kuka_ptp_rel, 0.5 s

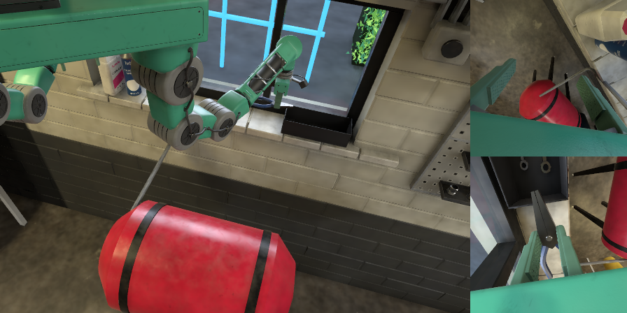R joints 63 4 45 60 126 140 4, 235 -705 102, 0 1 -100, -85 52 0, 25. L joints -28 61 -24 81 106 164 134, 547 -57 217, 0 0 -100, 0 -100 0, 104. Torso joints 639. Base. Camera -645 -82 937, 60 -32 -73, -40 -91 7

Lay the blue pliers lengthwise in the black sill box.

R: PTP_REL {A1 9.47, A2 17.23, A3 -10.52, A4 -12.19, A5 6.74, A6 -9.72, A7 0.77}
R: GRIP(1.2)
